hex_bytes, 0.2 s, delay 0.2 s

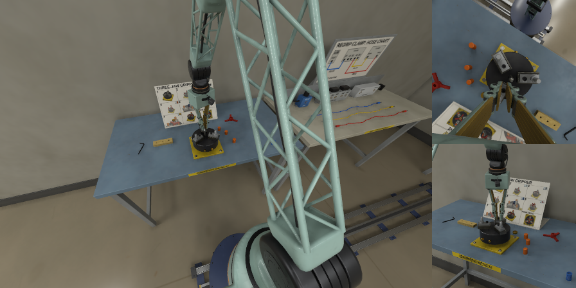R -75 595 689, 0 100 1, -78 1 -63, 12. Camera 745, 0 74 67, 100 0 0

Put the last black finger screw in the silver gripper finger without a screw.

7F981F8068067F9BA0FF9
